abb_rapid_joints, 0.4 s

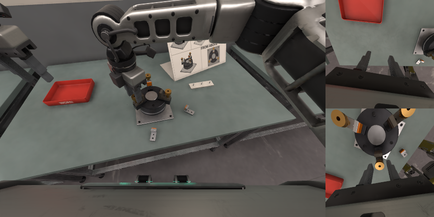R joints 99 -4 -96 84 -80 85 -52, 376 103 996, 0 0 -100, -66 -75 1, 38. L joints 99 77 -79 110 -81 108 -146, 371 371 1083, 0 0 -100, 0 -100 0, 50. Torso joints 430. Base. Head 0 55. Camera 112 0 1293, 57 0 -82, 0 -100 0
T_ROB_R: MoveAbsJ [98.8,-4.0,-95.6,83.9,-80.2,85.0,-51.6], vmax, fine, tool0;
T_ROB_R: g_MoveTo 38.0;
T_ROB_L: MoveAbsJ [99.2,77.1,-79.5,109.6,-81.0,107.6,-146.0], vmax, fine, tool0;
T_ROB_L: g_MoveTo 50.0;
Set_torso [430.5];
Set_base [0.0,0.0,0.0];
Set_head [0.0,55.1];

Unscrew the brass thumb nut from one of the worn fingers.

T_ROB_R: MoveAbsJ [99.8,-3.9,-96.7,84.0,-79.1,83.9,-23.1], vmax, fine, tool0;
Set_base [-0.1,0.0,0.0];
